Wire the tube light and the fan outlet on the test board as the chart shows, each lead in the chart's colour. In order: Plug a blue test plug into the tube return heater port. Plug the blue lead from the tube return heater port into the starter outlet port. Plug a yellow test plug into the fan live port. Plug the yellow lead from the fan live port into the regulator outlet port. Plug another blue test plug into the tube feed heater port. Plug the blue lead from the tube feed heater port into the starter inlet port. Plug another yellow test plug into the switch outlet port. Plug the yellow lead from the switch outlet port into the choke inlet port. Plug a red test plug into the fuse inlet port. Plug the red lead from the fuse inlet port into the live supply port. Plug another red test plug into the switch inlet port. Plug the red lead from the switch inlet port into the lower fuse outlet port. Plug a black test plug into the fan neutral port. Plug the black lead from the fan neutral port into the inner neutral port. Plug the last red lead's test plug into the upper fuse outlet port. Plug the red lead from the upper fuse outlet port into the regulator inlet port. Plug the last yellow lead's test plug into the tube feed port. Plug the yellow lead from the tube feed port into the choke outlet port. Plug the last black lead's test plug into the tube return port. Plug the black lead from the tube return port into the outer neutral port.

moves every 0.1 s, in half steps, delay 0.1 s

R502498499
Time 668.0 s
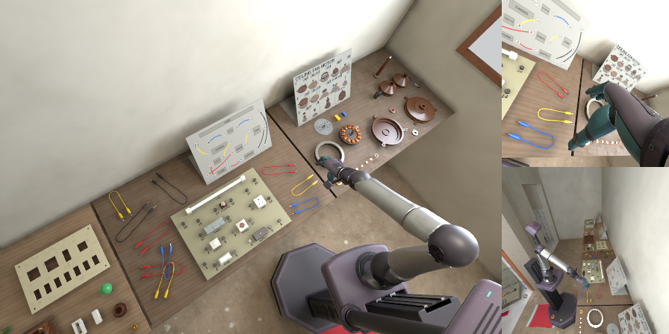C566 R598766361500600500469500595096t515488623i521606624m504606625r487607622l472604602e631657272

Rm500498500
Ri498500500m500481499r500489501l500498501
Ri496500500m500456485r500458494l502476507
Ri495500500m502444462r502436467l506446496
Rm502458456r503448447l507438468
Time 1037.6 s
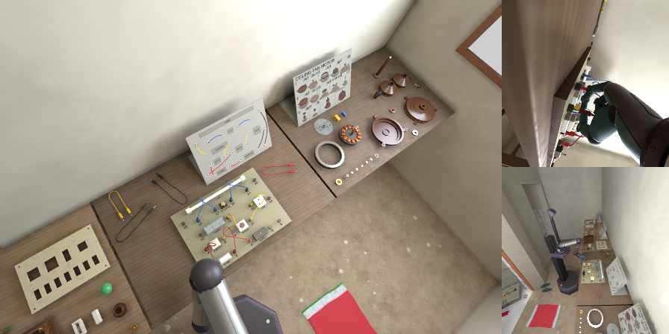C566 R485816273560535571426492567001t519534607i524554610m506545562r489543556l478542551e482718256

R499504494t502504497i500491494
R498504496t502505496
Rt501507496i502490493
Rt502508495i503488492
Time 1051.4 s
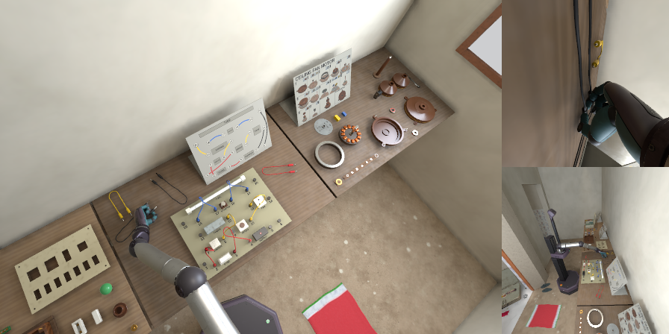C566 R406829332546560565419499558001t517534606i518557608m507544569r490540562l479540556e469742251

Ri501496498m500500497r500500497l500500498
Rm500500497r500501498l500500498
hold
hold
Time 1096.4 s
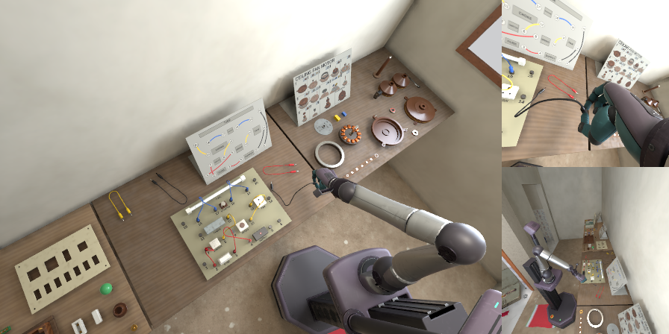C566 R589770352495600499478500597001t517535606i519557608m506544566r490542559l478541553e637657274

hold
hold
hold
hold
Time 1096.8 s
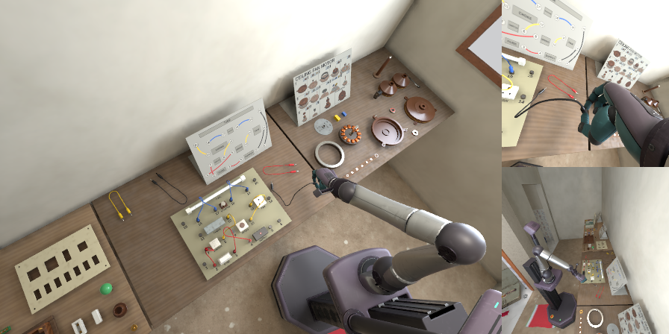C566 R589770352495600499478500597001t517535606i519557608m506544566r490542559l478541553e637657274

hold
hold
hold
hold
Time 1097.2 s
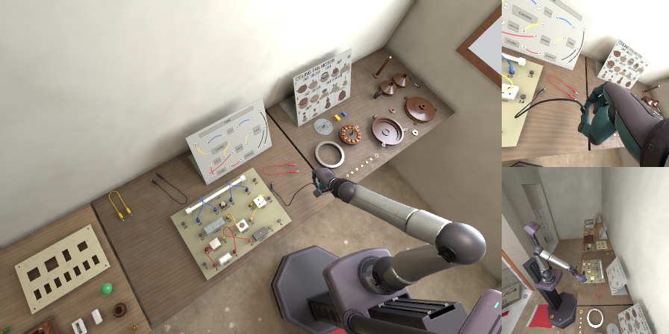C566 R589770352495600499478500597001t517535606i519557608m506544566r490542559l478541553e637657274

hold
hold
hold
hold
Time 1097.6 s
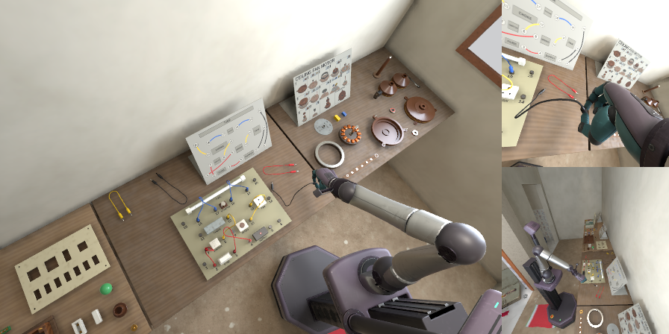C566 R589770352495600499478500597001t517535606i519557608m506544566r490542559l478541553e637657274

hold
Rt501503498i500497499m500500501
hold
hold
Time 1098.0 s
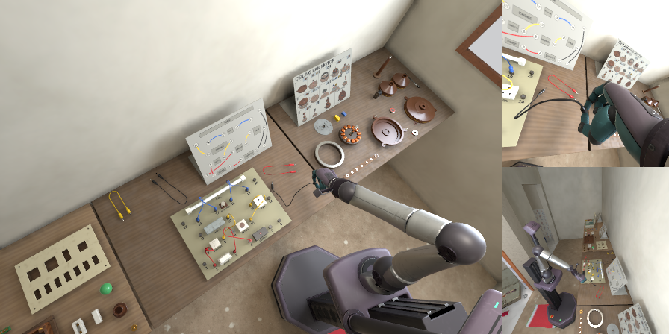C566 R589770352495600499478500597001t517535606i519557608m506544567r490542559l478541553e637657274

hold
hold
hold
hold
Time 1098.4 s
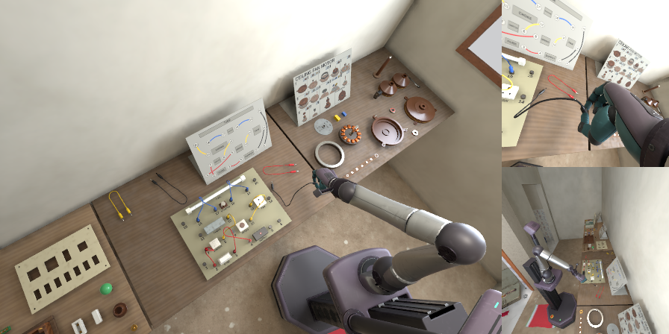C566 R589770352495600499478500597001t517535606i518557609m506544567r490542559l478541553e637657274

hold
hold
hold
hold
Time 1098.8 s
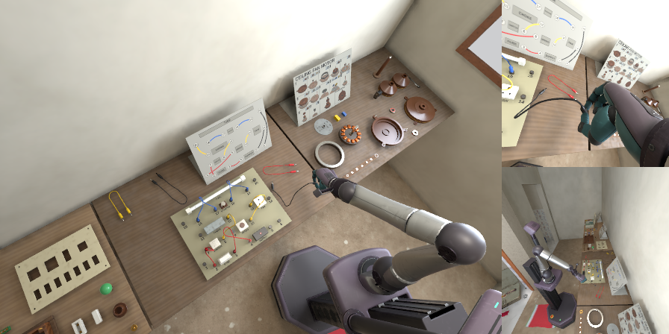C566 R589770352495600499478500597001t517535606i518557609m506544567r490542559l478541553e637657274

hold
hold
hold
hold
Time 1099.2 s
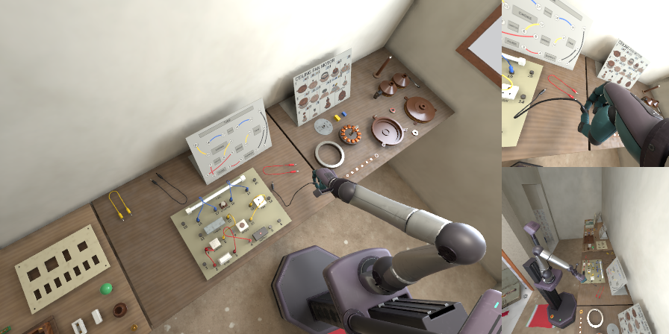C566 R589770352495600499478500597001t517535606i518557609m506544567r490542559l478541553e637657274

hold
hold
hold
hold
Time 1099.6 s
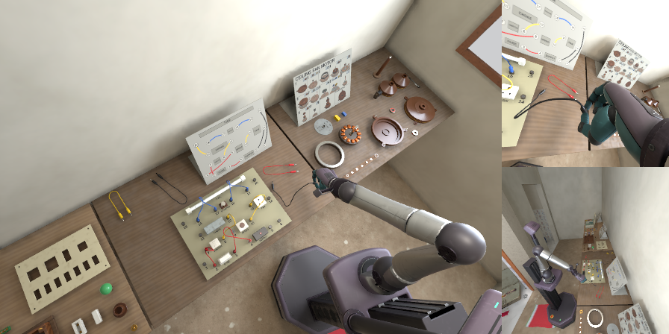C566 R589770352495600499478500597001t517535606i518557609m506544567r490542559l478541553e637657274

hold
hold
hold
hold
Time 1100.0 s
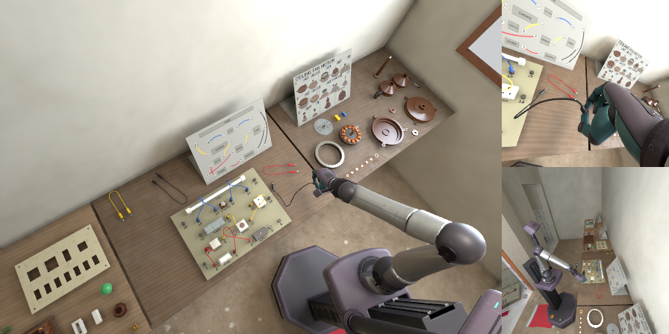C566 R589770352495600499478500597001t517535606i518557609m506544567r490542559l478541553e637657274

hold
hold
hold
hold
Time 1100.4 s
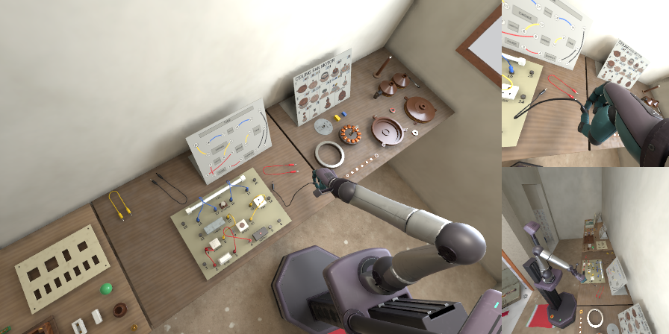C566 R589770352495600499478500597001t517535606i518557609m506544567r490542559l478541553e637657274

hold
hold
hold
hold
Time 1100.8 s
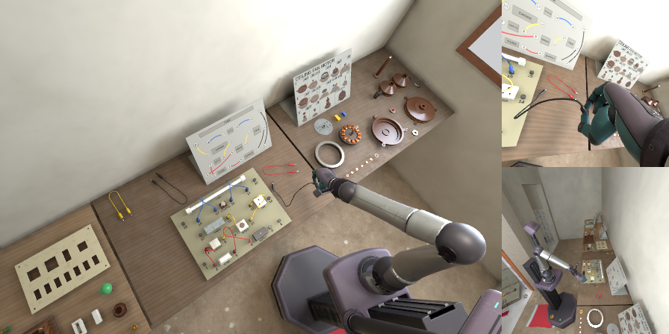C566 R589770352495600499478500597001t517535606i518557609m506544567r490542559l478541553e637657274

hold
hold
hold
hold
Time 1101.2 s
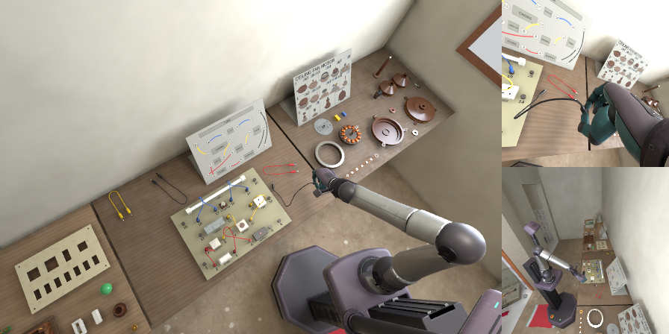C566 R589770352495600499478500597001t517535606i518557609m506544567r490542559l478541553e637657274

hold
hold
hold
hold
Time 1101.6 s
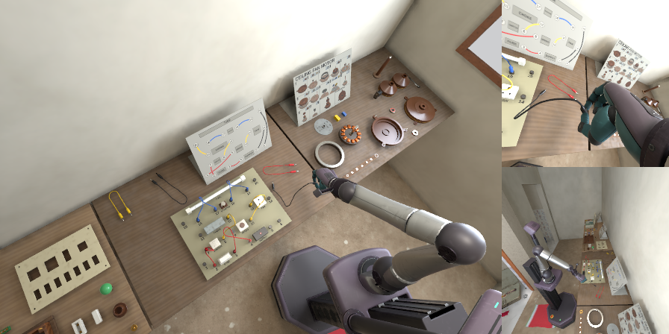C566 R589770352495600499478500597001t517535606i518557609m506544567r490542559l478541553e637657274

hold
hold
hold
hold
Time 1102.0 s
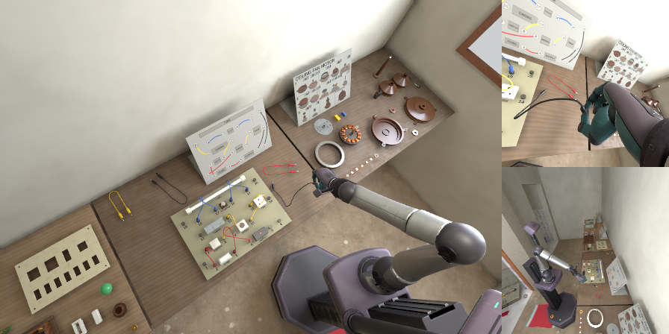C566 R589770352495600499478500597001t517535606i518557609m506544567r490542559l478541553e637657274

hold
hold
hold
hold
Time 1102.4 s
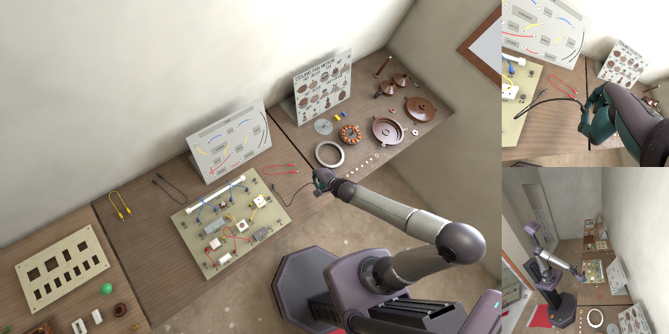C566 R589770352495600499478500597001t517535606i518557609m506544567r490542559l478541553e637657274

hold
hold
hold
hold
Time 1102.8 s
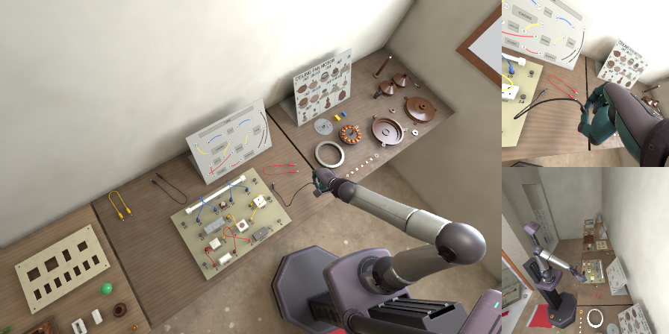C566 R589770352495600499478500597001t517535606i518557609m506544567r490542559l478541553e637657274

hold
hold
hold
hold
